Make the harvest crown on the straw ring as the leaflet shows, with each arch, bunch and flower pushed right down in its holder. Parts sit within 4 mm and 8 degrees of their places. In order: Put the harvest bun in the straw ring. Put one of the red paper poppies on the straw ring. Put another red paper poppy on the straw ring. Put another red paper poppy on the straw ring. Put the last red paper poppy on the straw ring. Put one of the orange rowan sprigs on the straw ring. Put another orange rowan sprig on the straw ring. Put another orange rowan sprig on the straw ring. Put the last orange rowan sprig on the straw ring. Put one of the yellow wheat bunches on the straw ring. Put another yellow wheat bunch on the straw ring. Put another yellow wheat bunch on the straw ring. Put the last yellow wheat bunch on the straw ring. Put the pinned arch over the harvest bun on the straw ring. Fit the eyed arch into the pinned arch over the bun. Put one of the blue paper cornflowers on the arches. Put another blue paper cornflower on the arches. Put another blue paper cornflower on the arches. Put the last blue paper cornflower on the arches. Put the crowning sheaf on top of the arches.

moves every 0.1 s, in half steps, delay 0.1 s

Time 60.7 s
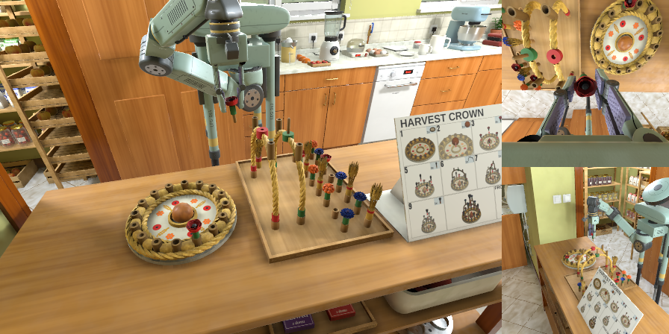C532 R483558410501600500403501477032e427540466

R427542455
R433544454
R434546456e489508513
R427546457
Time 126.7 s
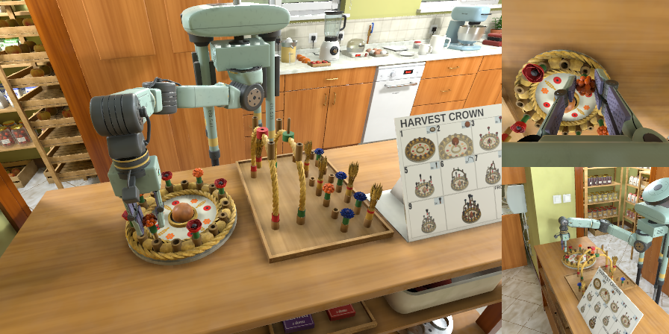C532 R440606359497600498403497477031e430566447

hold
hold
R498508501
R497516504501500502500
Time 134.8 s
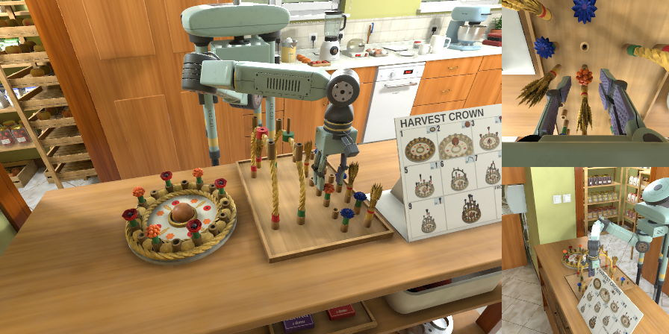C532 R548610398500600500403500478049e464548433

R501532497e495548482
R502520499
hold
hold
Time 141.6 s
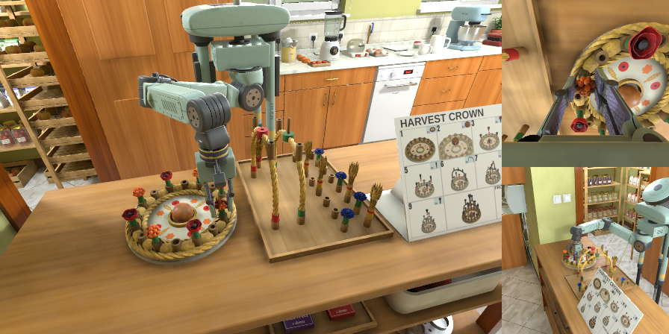C532 R477614380500600500403500477031e424563454

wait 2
R499504498
R499500498501500502520
R499498498
R500498500500500500500
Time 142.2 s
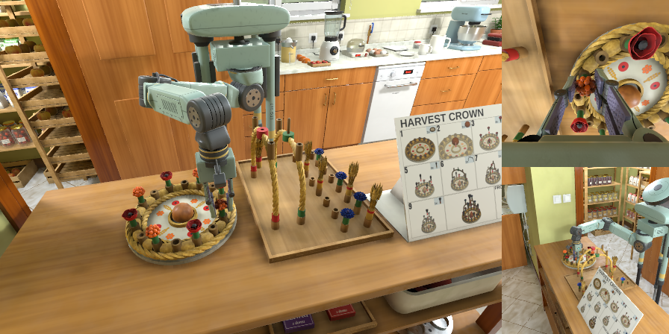C532 R476614380500600500403500477033e425563454

R501498502
hold
hold
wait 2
R500476500
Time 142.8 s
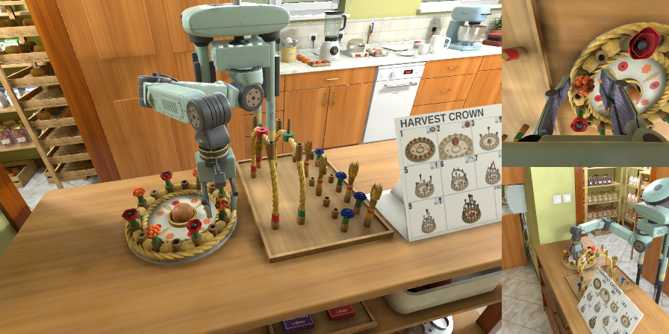C532 R476614380500600500403500477051e425563454

R500452500
R503436501
R505426502500500500503
R515418508
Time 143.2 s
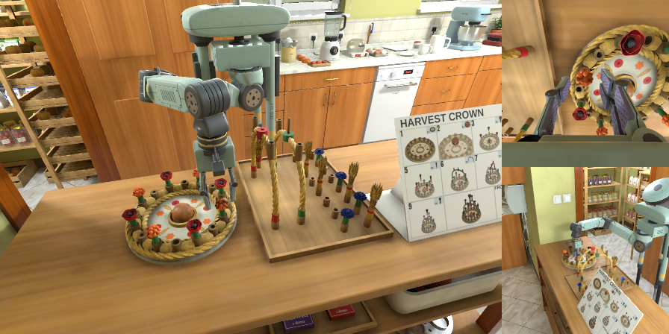C532 R477605381500600500403500477051e426558454

R527414517500500500497
R534412525
R535414531500500500493
R535416531
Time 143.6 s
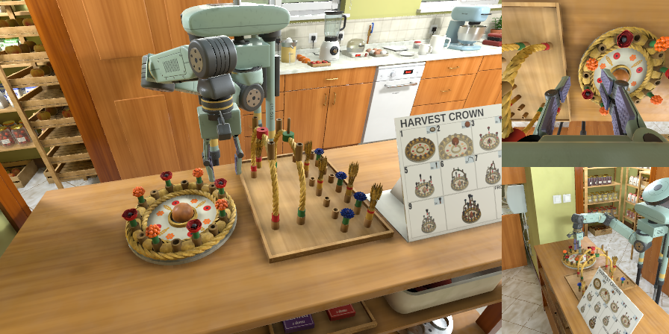C532 R482586384500600500403500477049e430549454

R536420529
R549428528
R566434531
R578454529
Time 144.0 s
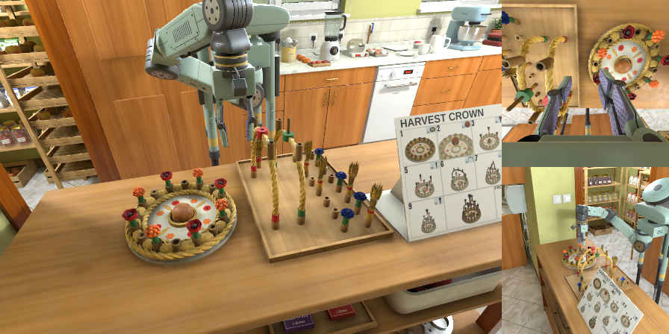C532 R491568391500600500403500477047e436539455

R589472528502500499503
R594490525502500499503e547498464
R592500519500500500503e546514455
R593502518500500500495
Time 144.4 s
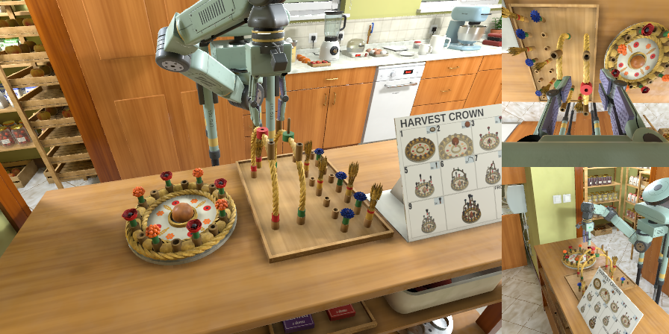C532 R510561397500600500403500478050e446535451

R595502522
R591504527e553504467
R588512530e549518460
R579530533
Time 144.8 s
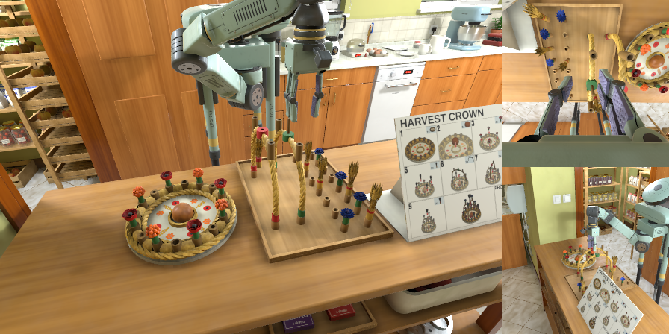C532 R530561402499600500403499478045e458535443

R564548536
R539568527
R521582514
R506580506
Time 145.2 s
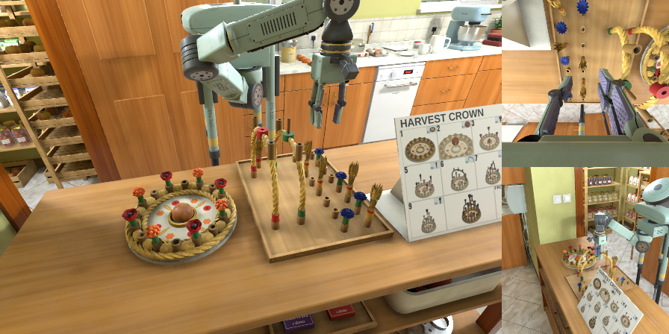C532 R545572409499600500403499477045e464539438

R500566504
R499554503
R498546501
R497526499
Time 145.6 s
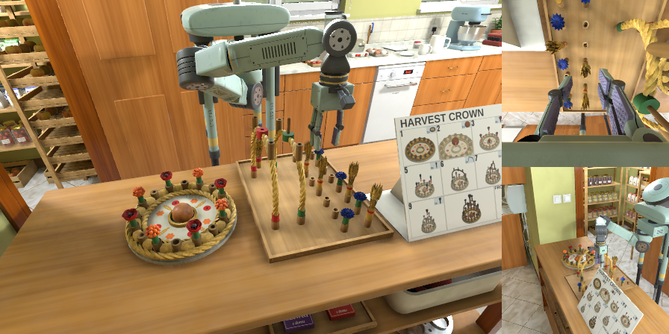C532 R546587410500600500403500478045e461545436

hold
hold
hold
R502524499
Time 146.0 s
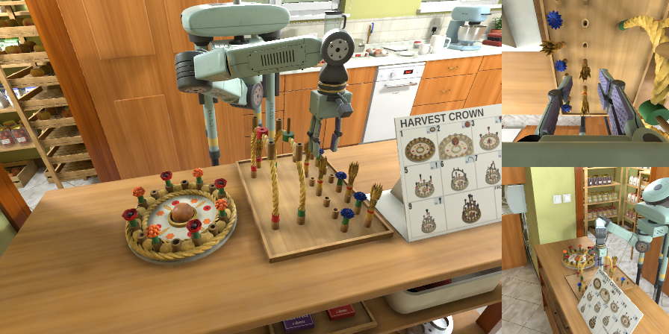C532 R545590410500600500403500478045e460546435

R504548498
R504562498
R502566499
R499568498e492536489
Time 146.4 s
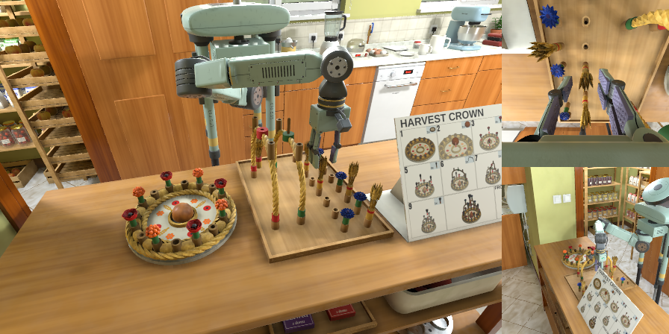C532 R546601410500600500403500478045e460550434

R497566499
R496560502
R499546503
R501524502
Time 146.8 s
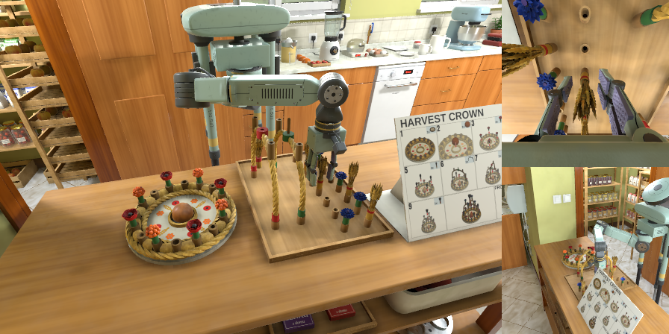C532 R545615410500600500403500478045e458557432

hold
R500500500
hold
R500500500500500500466
hold
